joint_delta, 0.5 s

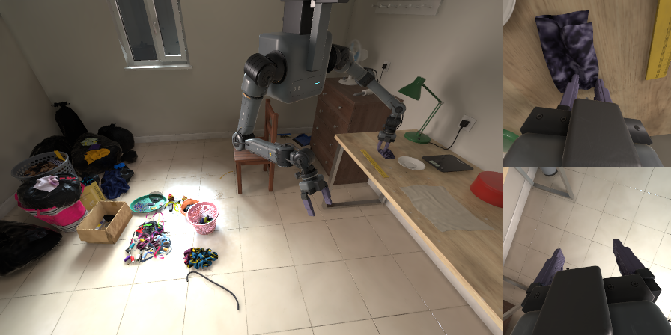R joints -16 8 0 122 -16 -71 21, 445 -250 963, 57 0 -82, 0 -100 0, 94. L joints -4 68 -22 64 -57 -9 6, 273 653 815, -1 0 -100, -85 -53 0, 32. Torso joints 559. Base. Camera 765 -820 1607, -65 47 -60, 59 81 0

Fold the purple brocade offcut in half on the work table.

R500499501500499500500500 L504495497493502498495500
